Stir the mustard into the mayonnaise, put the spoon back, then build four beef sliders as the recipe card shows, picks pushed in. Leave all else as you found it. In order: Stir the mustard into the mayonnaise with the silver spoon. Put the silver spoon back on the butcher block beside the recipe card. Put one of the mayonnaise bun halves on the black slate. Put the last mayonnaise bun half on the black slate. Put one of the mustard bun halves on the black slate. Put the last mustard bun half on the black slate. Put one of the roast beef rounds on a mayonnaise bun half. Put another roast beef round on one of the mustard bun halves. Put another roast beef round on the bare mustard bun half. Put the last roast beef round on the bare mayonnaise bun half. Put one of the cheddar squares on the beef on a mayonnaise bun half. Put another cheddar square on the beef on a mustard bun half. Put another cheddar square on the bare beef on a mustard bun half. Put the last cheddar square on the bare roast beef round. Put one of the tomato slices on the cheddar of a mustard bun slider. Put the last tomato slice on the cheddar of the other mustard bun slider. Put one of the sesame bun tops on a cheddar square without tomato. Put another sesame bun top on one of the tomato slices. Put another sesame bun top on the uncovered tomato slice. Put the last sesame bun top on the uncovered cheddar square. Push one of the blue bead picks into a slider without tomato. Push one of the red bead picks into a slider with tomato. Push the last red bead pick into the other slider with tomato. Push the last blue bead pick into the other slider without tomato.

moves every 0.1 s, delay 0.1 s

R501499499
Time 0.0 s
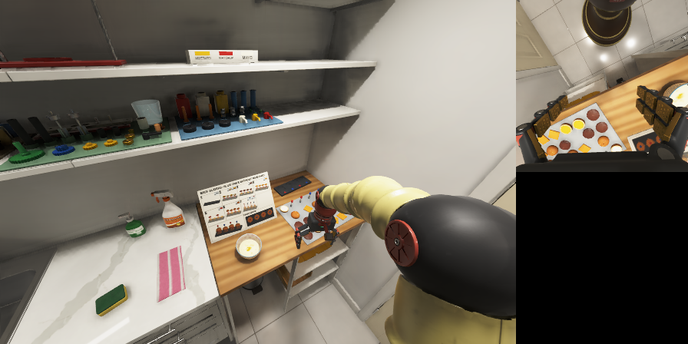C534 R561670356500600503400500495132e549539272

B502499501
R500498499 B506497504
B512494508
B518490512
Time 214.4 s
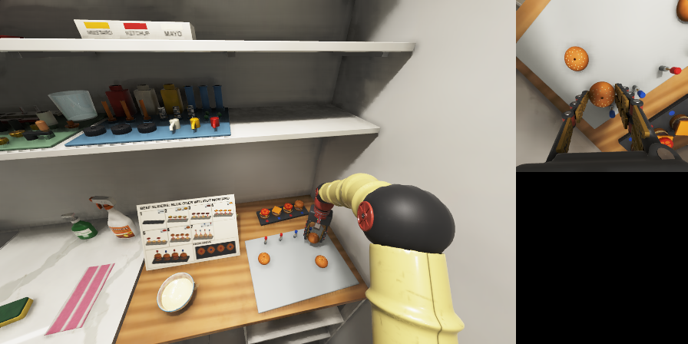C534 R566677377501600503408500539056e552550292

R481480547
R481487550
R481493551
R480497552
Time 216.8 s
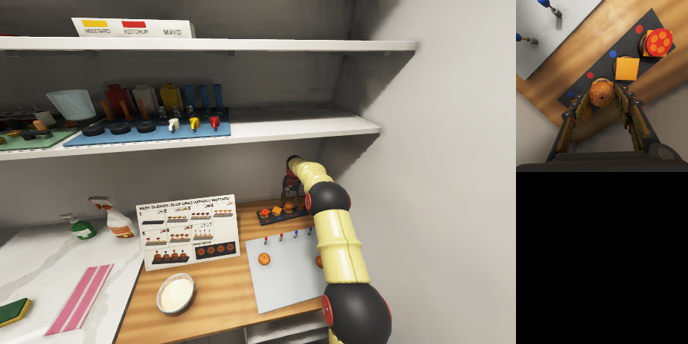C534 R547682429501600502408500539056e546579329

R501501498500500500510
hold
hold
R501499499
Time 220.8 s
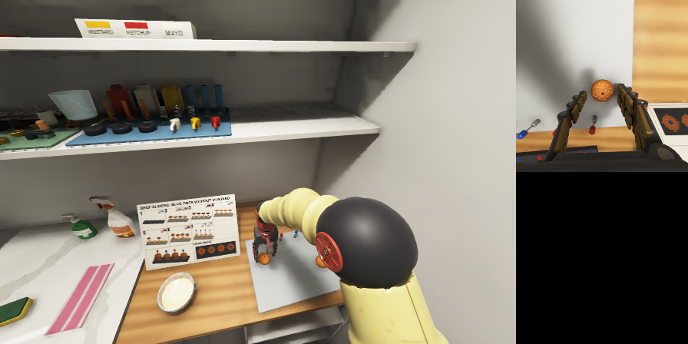C534 R509686355499600503402500479066e532547280

R501508500
R500516501
R500516501
R500509500
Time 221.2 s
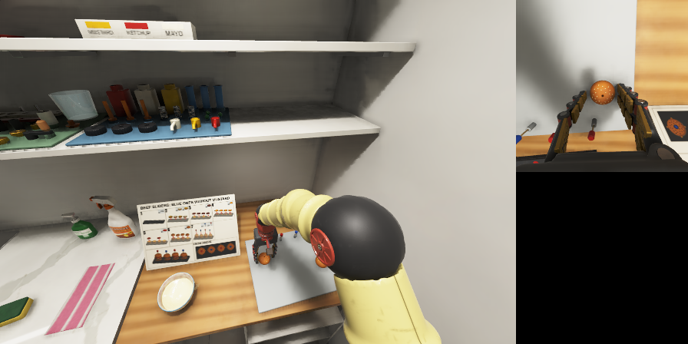C534 R508692356499600503402500479066e531549284

R501503499
hold
hold
R501498500500500500486
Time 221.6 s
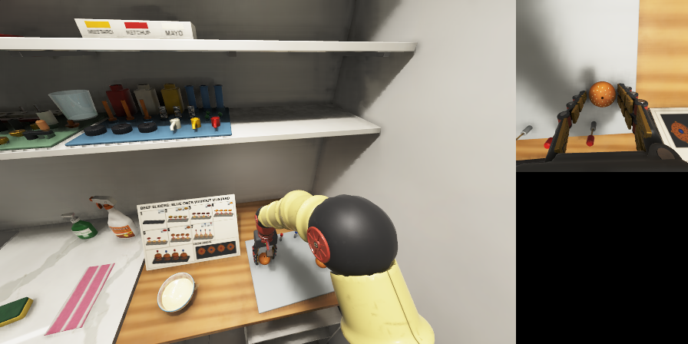C534 R508693356499600503402500479066e531549284

hold
R501499500
hold
R501499499
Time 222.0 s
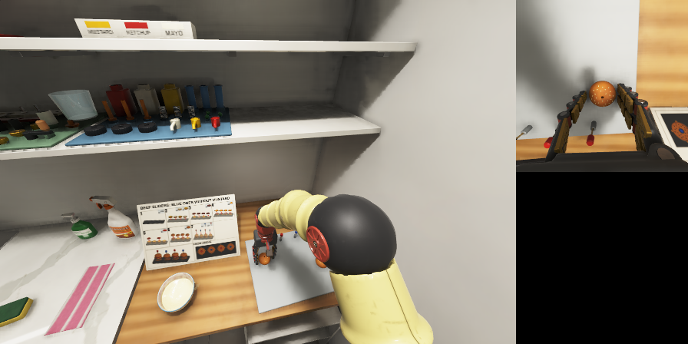C534 R508693356499600503402500479063e531550284

hold
hold
hold
hold
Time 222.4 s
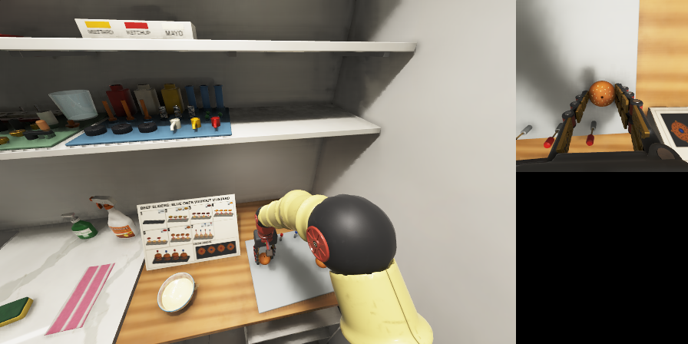C534 R508693356499600503402500479055e531550285

hold
R501491499
R501481500
R500468503
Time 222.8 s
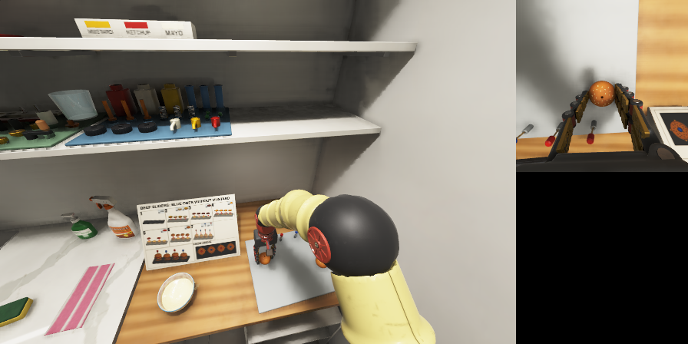C534 R508690356499600503402500479055e532548282

R500462507
R500466517
R501477527
R502489540
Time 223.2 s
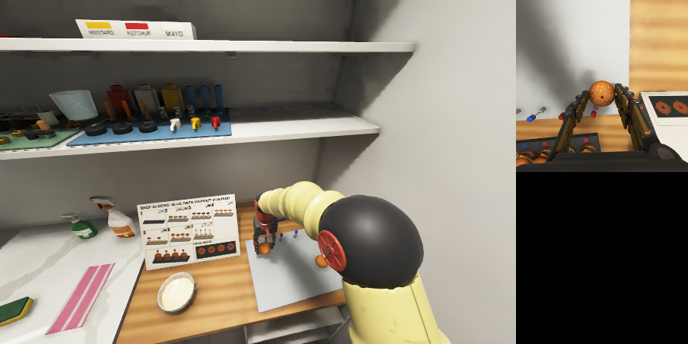C534 R508677364499600503402500479055e532546282

R502496548
R502498552
R503498551
R503497551
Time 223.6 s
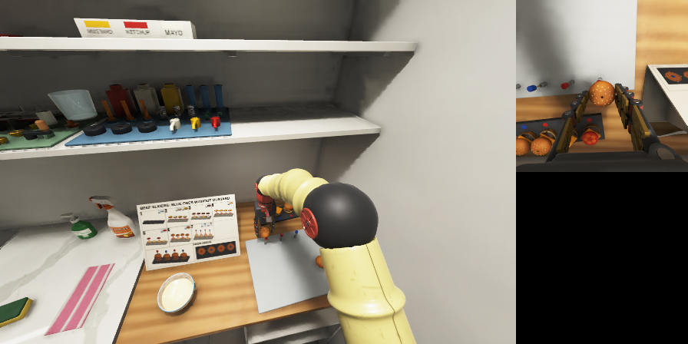C534 R509676385499600502402500479055e531553297

R504498552
R503499553
R503501552
R504502547
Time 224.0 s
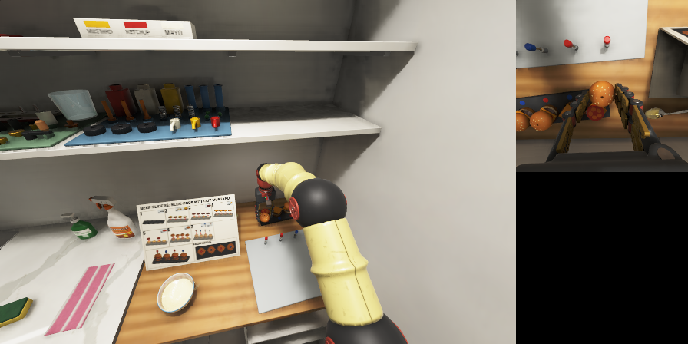C534 R510676407499600502402500479055e530564313

R505502539
R504503526
R502505515
R501506505
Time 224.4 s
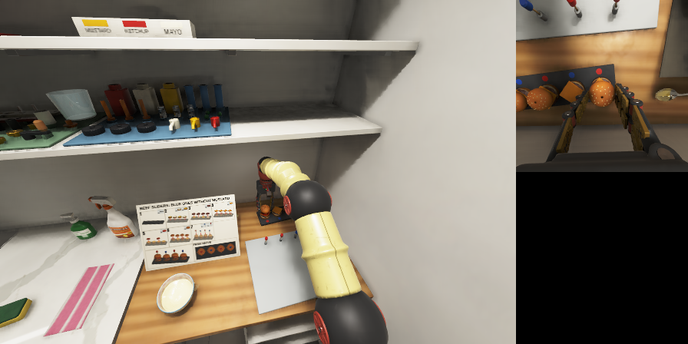C534 R512678420499600502402500479055e529573322

R501506500
R501503498
hold
hold
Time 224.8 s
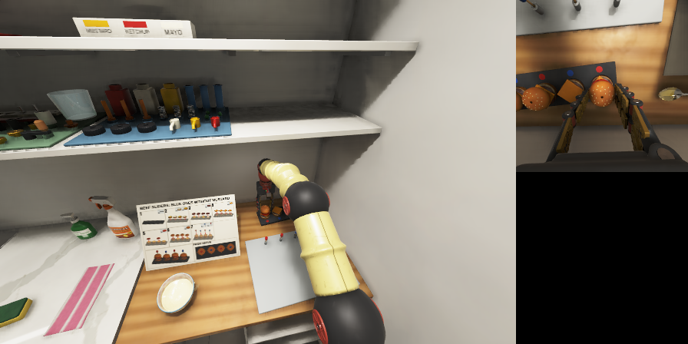C534 R512681420499600503402500479055e529574323

R502502498
R503505498
R502506498
R501503498500500500514
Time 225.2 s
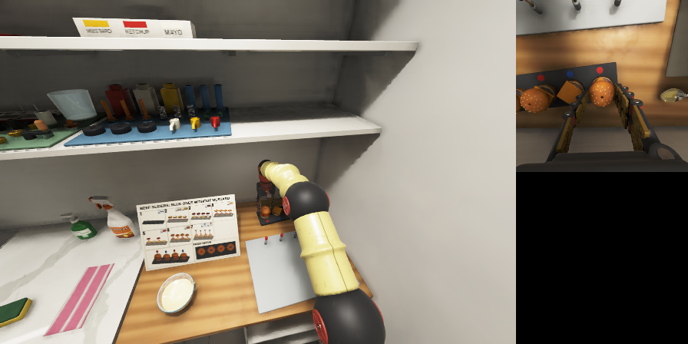C534 R512683420499600503402500479055e529574323

R501501498500500500511
R501500497
hold
R501498499
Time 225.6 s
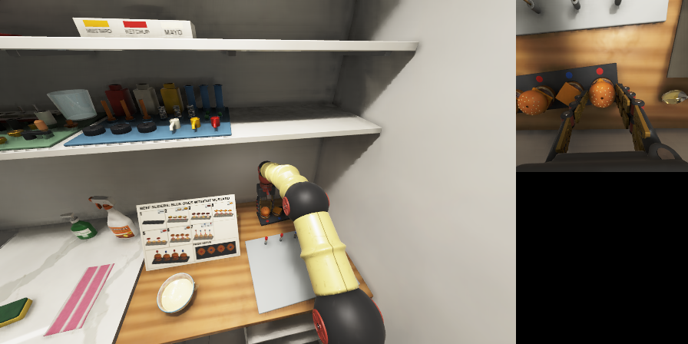C534 R512684420500600503402500479065e529574323

hold
hold
hold
hold
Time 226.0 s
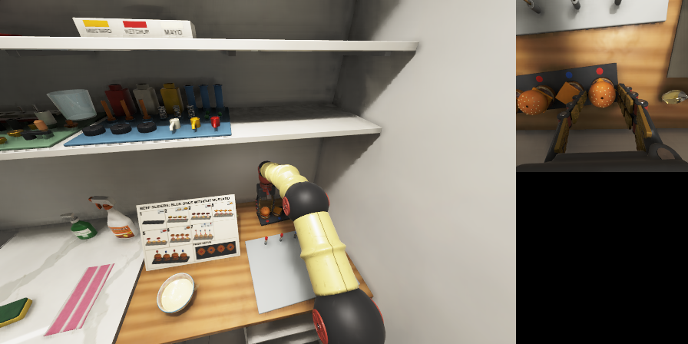C534 R512684420500600503402500479066e529574323

hold
R501498498
hold
hold
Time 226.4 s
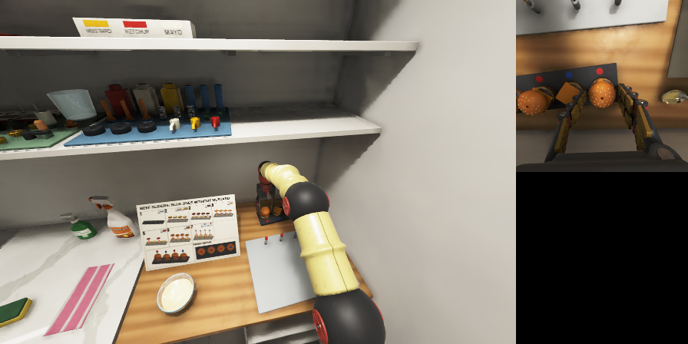C534 R512684420500600503402500479066e529574323

hold
R501489499
R502481498
R506477493
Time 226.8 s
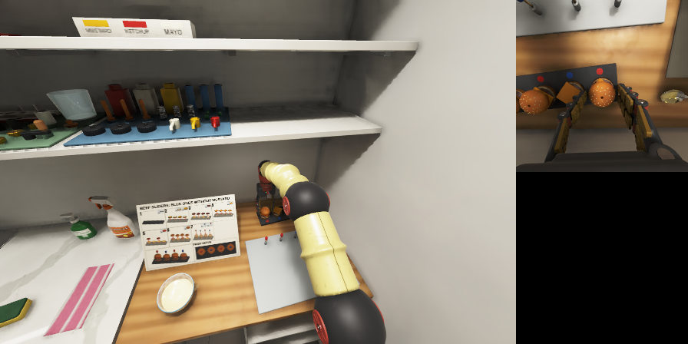C534 R512680419500600503402500479066e530573322

R513481485500501500500
R523485475500504500500
R532489466500506501500
R537493460500507501500
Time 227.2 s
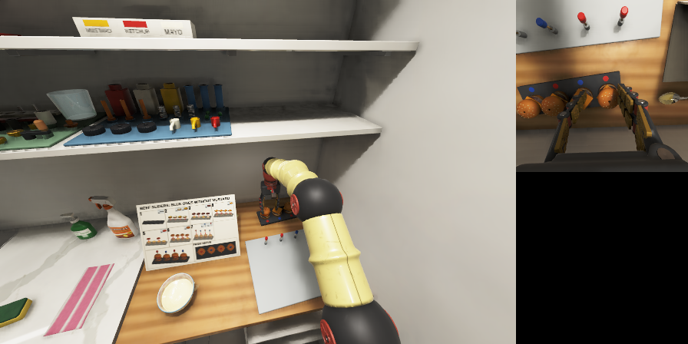C534 R521674410499600503401500484066e535563313

R538495459499508500500
R537497459499508499500
R536497460499507499500
R537498459499507500500
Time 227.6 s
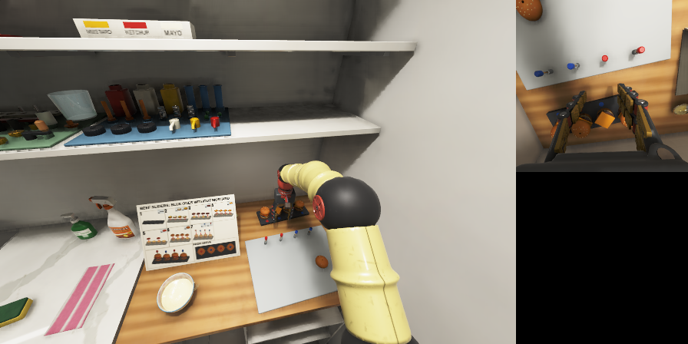C534 R536673393499600504400500495066e541553299

R538498458499508500500
R538498458499508500500
R538499458499508499500
R537501460499507499500
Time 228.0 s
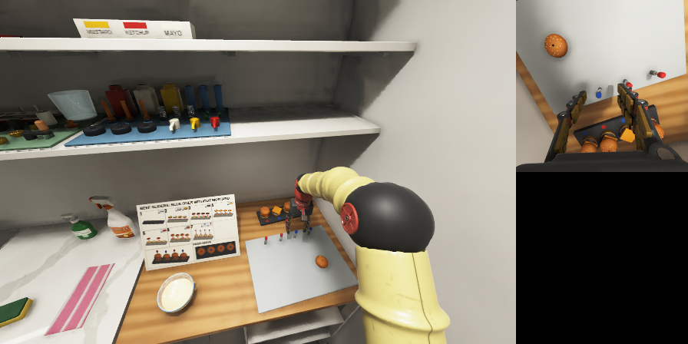C534 R551673375499600504400499507066e547547286

R537503461499507499500
R537506462499508500500
R536509463499507500500
R530513466499506499500
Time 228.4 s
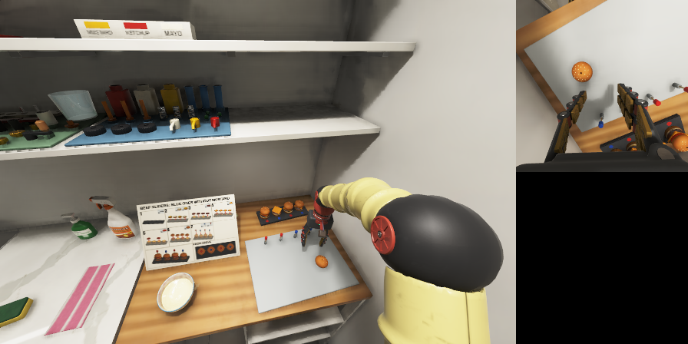C534 R566676359499600503402499518066e551544276

R523516471500505499500
R514517481499503499500
R507516491499501499500
R503513498
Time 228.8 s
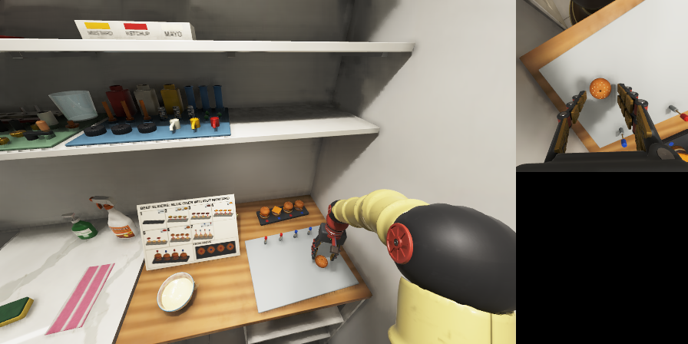C534 R573684351500600503403499523066e553544275

R501509498
R500503498
R500500498
hold
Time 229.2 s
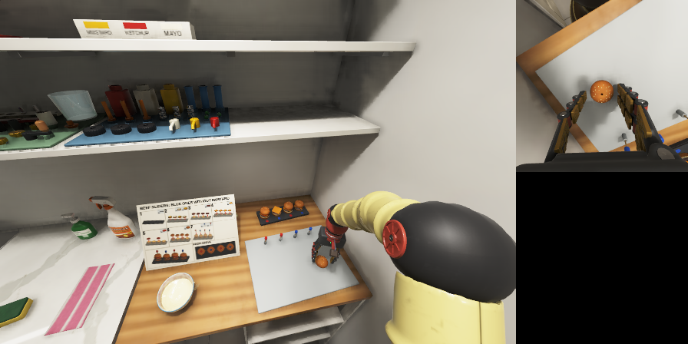C534 R573687350500600503403500523066e553545276

hold
hold
hold
hold
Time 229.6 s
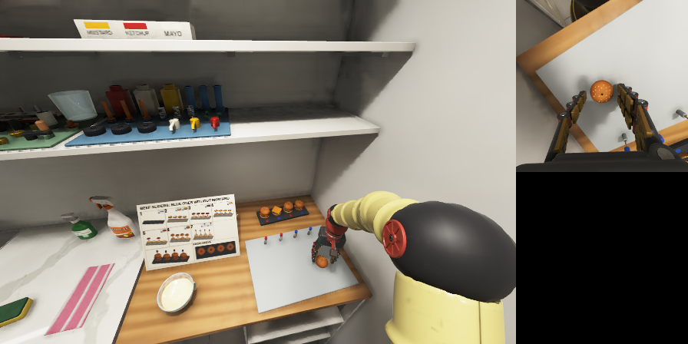C534 R573687350500600503403500523066e553545276

R499499500
hold
hold
hold
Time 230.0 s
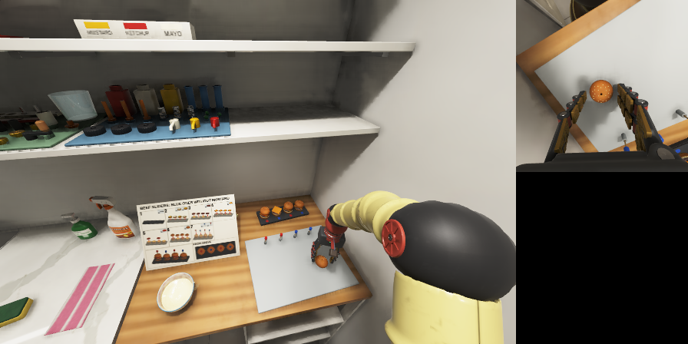C534 R573687350500600503403500523066e553545276

R501506500
R502513501
R501514501
R501509501
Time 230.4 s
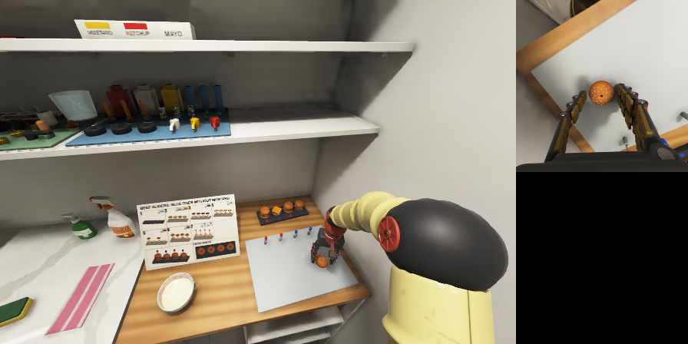C534 R573691351500600502403500523066e554547280

R500503499
hold
hold
R500499499500500500486
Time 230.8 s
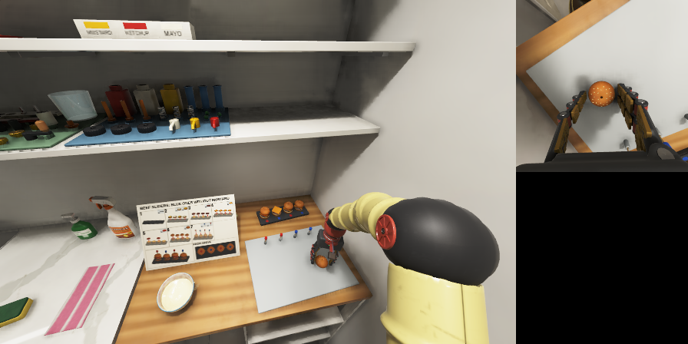C534 R573693351500600503403500523066e554548280

hold
hold
R500499499
hold
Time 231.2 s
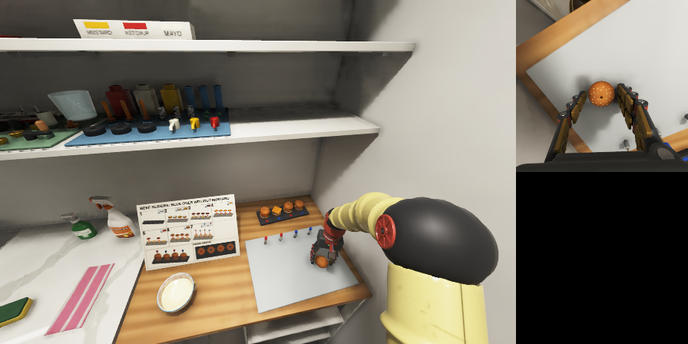C534 R573693351500600502403500523064e554548280

hold
hold
hold
hold
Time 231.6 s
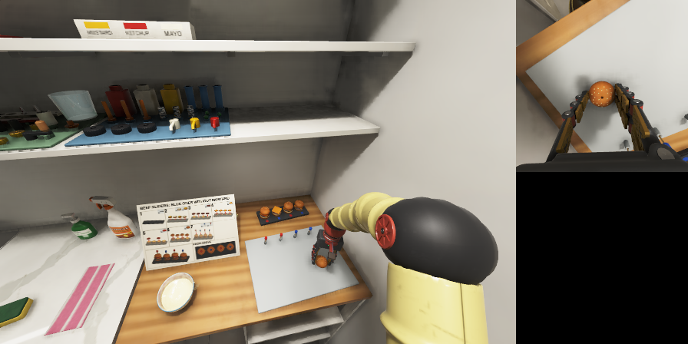C534 R573693351500600502403500523055e554548281

hold
R500489499
R499479501
R495467508501501500500
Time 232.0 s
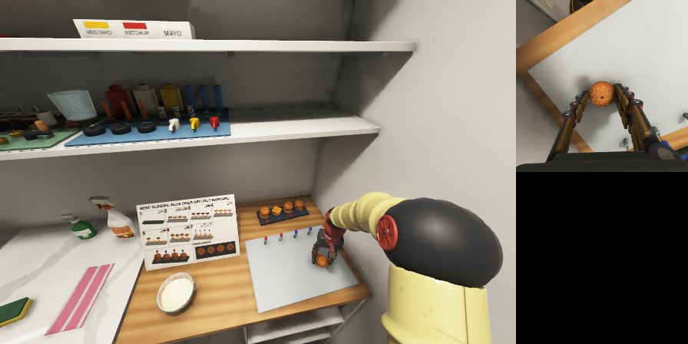C534 R573689351500600503403500523055e554546278

R490461517500502500500
R482463528500504500500
R476471537500506500500
R473480543500508501500
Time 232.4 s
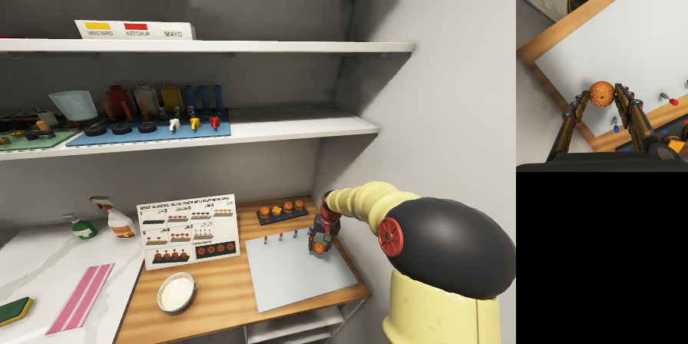C534 R566674363501600503404500528055e551544279

R473486545500508501500
R472490545500508501500
R471491545501508500500
R471494546501508500500
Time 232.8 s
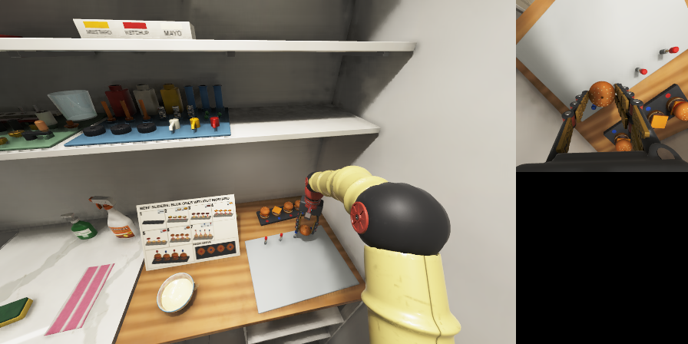C534 R554670382501600502408501540055e548549291

R471497546501508501500
R472499546501509501500
R473499546501509501500
R473500545501508501500
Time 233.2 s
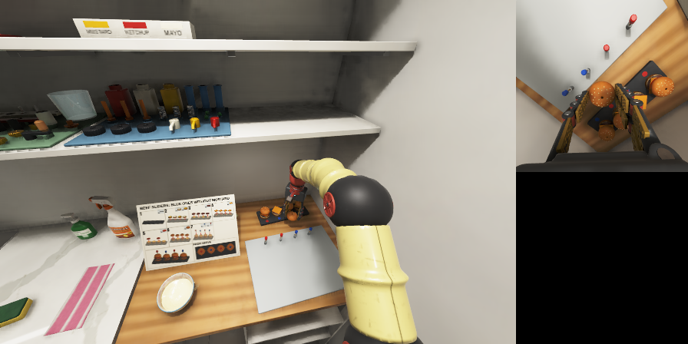C534 R542669402502600501414501551055e543558307

R473500544502508500500
R475502539502507500500
R479503532501506501500
R487504522501504501500
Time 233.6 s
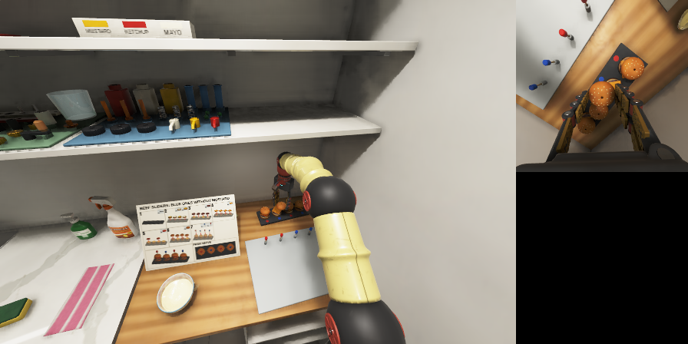C534 R531671419502600501420501560055e539569320

R494505514
R498506505501501500500
R500507501
R500504499
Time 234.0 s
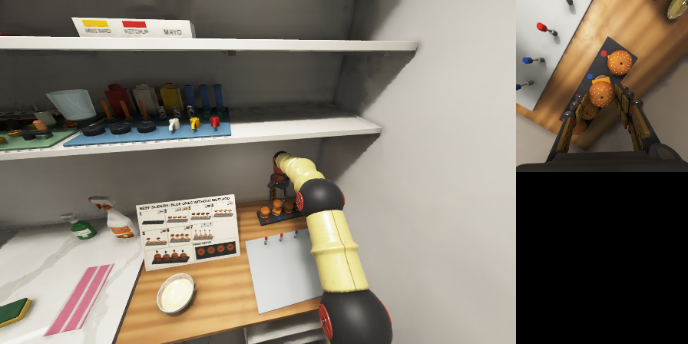C534 R529674423502600502422500562055e538573324

hold
R501498499
hold
hold
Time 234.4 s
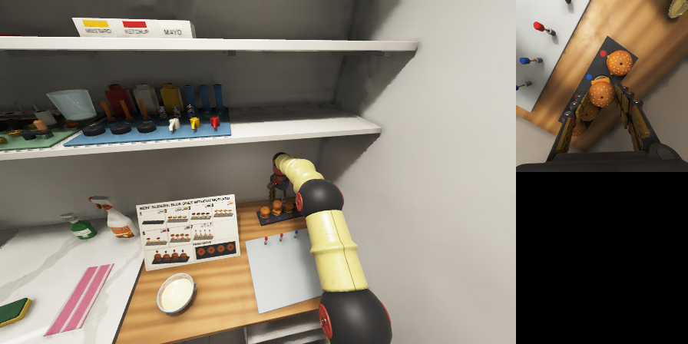C534 R529674424502600502421500562055e538573324

hold
hold
R502498498
hold
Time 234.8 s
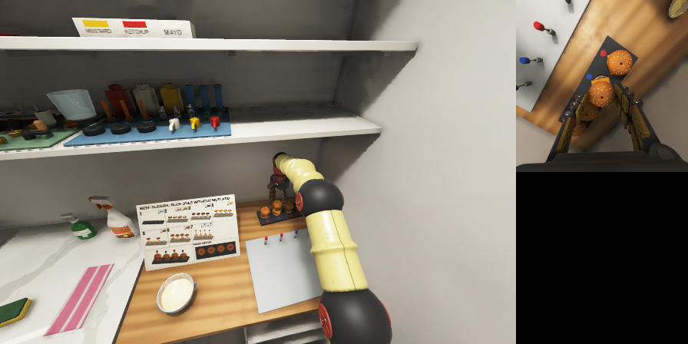C534 R529674424502600502421500562055e538573324

hold
hold
R501507500
R502516500
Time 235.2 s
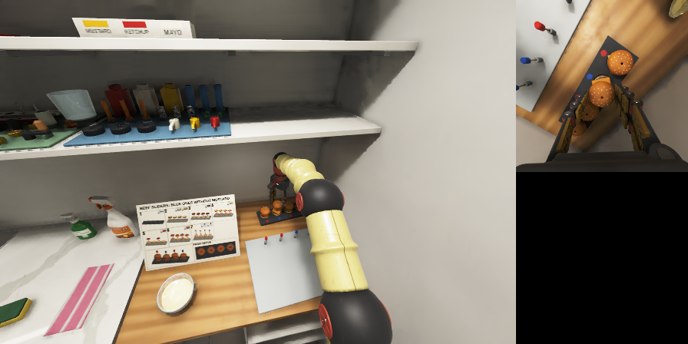C534 R529675424502600502421500562055e538573324

R502521500
R501518500
R500511499
R501505498501500501515
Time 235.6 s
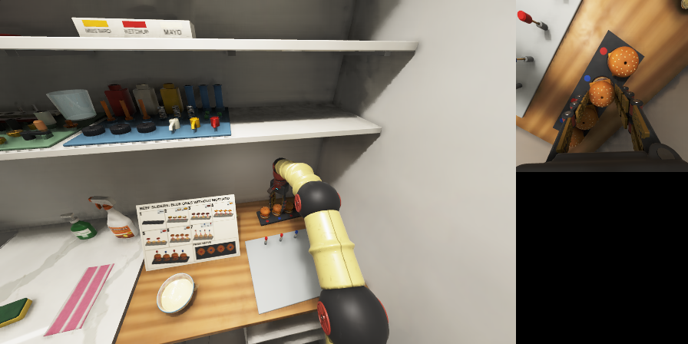C534 R529684424502600502421500562055e538576326

R501501498501500501511
R501500499
hold
hold
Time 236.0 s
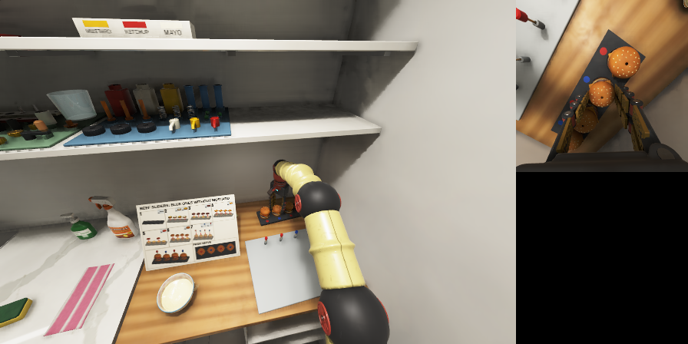C534 R529685424501600503421499562058e538577326

hold
hold
hold
hold
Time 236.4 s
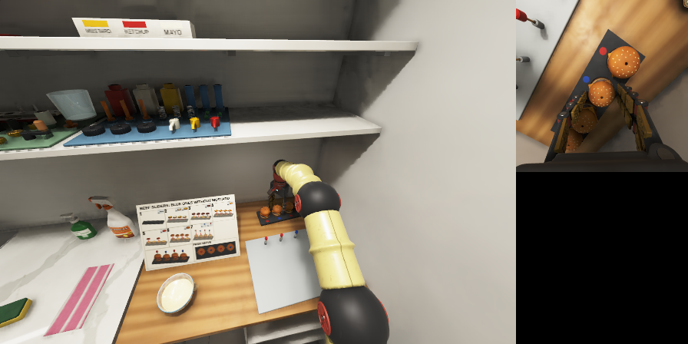C534 R529685424501600503421499562066e538577326

hold
R501491499
R502482498
R505475495
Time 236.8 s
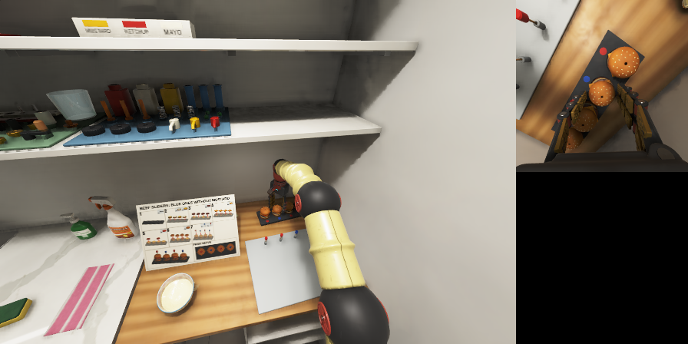C534 R529682424501600503421499562066e538575325

R510474490500499500464
R521477482500494500500
R531483474500489500500
R537489467499486500500
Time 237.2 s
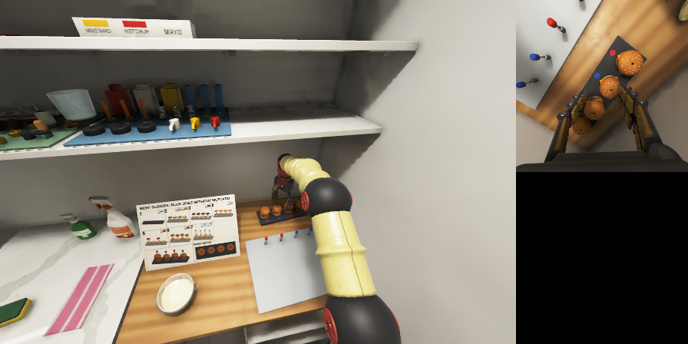C534 R538673417501600503416499555066e542567318

R538493463499485499500
R539496463499485499500
R539498463499485500500
R538500464499485500500
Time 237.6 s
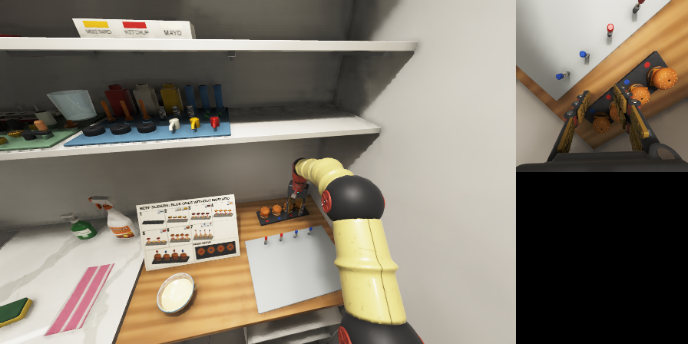C534 R553671402500600503406499535042e548557306

R537501465500486499500
R532503469500487499500
R526504475499490500500
R517506484499494500500
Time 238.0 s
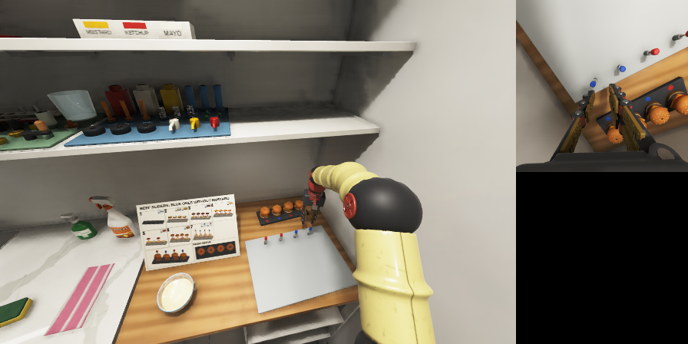C534 R567673389499600504401499517030e553553298

R509507491499497499500
R503507496
R500506498
hold
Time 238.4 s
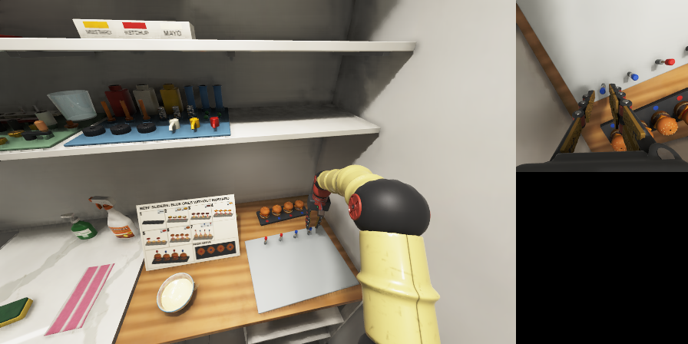C534 R569677387500600503401500514030e554553298

hold
hold
hold
hold
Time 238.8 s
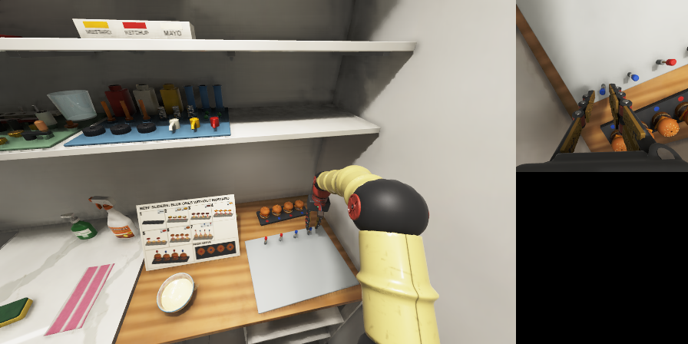C534 R569677387500600503401500514030e554553298

R499499499
hold
hold
hold
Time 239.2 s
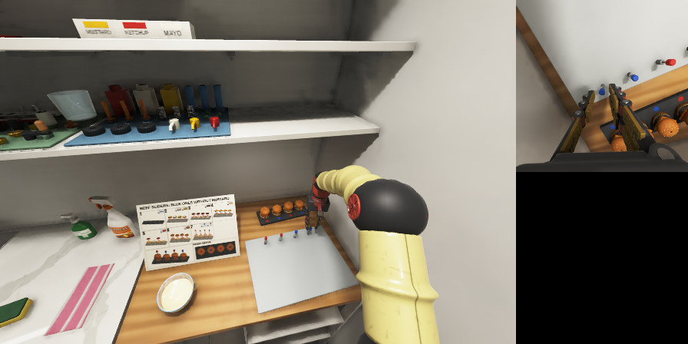C534 R569677387500600503401500514030e554553298

R499506500
R499513500
R500514500
R501508500
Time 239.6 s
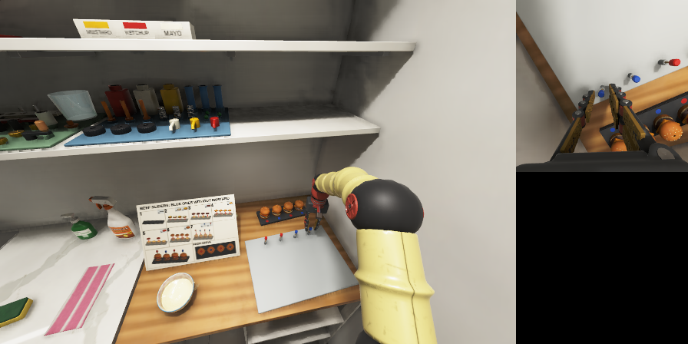C534 R569682387500600502401500514030e554555300

hold
R500499498
hold
R500499499501500500477
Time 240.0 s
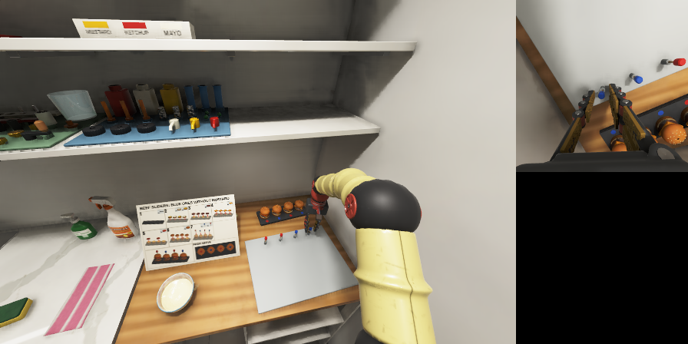C534 R569683387500600503401500514030e554555301

hold
R500499499500500500500
hold
R500498500
